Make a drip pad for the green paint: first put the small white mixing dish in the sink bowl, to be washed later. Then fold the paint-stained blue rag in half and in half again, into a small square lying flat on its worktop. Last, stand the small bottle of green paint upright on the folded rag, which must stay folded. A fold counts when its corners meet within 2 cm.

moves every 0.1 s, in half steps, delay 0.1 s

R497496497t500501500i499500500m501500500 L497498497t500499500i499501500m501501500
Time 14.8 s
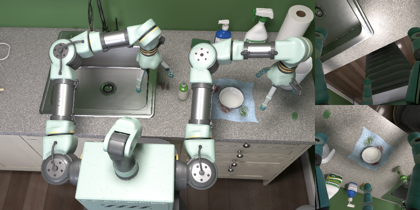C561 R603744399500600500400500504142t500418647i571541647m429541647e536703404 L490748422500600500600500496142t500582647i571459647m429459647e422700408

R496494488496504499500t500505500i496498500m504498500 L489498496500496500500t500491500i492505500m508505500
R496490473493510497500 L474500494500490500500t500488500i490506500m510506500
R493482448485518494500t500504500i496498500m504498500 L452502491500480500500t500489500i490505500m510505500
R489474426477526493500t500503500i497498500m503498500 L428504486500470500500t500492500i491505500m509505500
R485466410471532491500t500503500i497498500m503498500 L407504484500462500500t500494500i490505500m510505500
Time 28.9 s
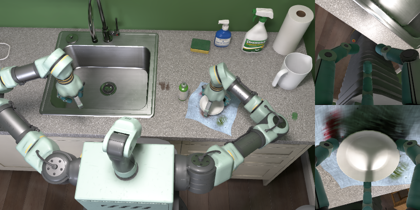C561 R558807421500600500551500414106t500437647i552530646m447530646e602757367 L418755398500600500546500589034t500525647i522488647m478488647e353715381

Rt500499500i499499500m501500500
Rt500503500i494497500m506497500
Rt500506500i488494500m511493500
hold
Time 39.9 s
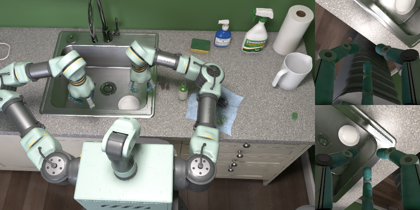C561 R482780427500600501505501400038t500472647i523513646m477513646e548735407 L431758398500600500542500591034t500525647i522488647m478488647e364717392

R621460424498526499500t500511497i490494496m511494496 L640528496500486500500
R626472428498526499500t500501500i499500500m501500500 L640528496500486500500
R631482432498524499500t500503499i495497498m505497498 L640528496501486498500
R633494437498524499500t500496502i507504503m493504503 L640528496501486498500
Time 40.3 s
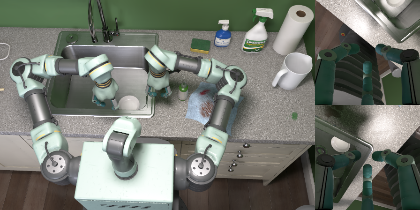C561 R500773416500600501491501400021t500479644i515509644m485508644e567733401 L453763398499600499535501594034t500525647i522488647m478488647e386720405

R633502442498524499500e623516420 L637528497503486499500
R635508444498524499500e620520410 L637528497500486500500e638524527
R635512444498524499500 L637528497501486498500e635526518
R634520446498524499500 L637530497501484498500e634528509
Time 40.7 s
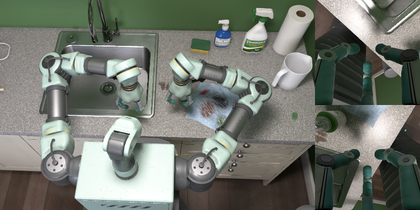C561 R522773406500600501478501402032t500475646i521512646m480512646e587735389 L475767398499600500527500596034t500525647i522488647m478488647e408723412

R632524450498524499500 L634530498501484498500e634526500
R629534453500526500500 L633534502503484499500e628526493
R626548456501526498500 L629542506503486499500
R620562460501526498500 L623552515501486498500
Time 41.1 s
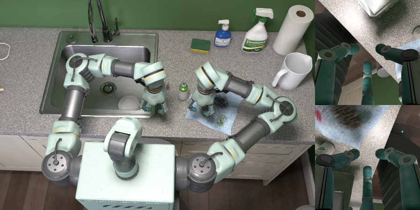C561 R544777398499600500465500406034t500475646i522513647m479512647e604738370 L497773398500600499519501598034t500525647i522488647m478488647e430727413

R614572464499524497500 L618560522501486498500
R603574468501522498500 L611570529501484498500
R593570473501520498500 L602578535501486498500
R572558477501516498500 L591578537503486499500
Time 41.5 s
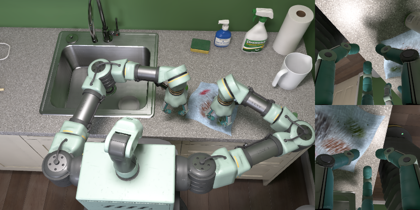C561 R562788393500600500452500412034t500475646i522513647m479512647e615741349 L517782401499600499511501599034t500525647i522488647m478488647e448732410

R552542482500512500500 L576574535503488499500
R529524488 L560558528503490499500
L540542523
L523522512501496498500
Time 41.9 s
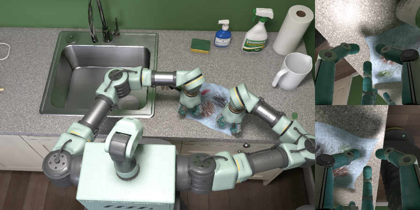C561 R573797390500600500446500416034t500475646i522513647m479512647e619740337 L531794407499600500504500600034t500525647i522488647m478488647e460739404

hold
hold
L498498499
hold
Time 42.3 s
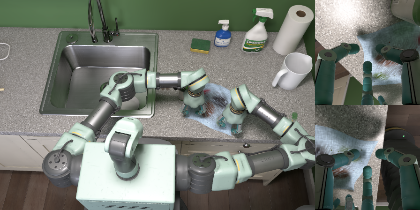C561 R573797390500600500446500416034t500475646i522513647m479512647e619740336 L534797409500600500502500600034t500525647i522488647m478488647e464740403

hold
hold
hold
R494496500
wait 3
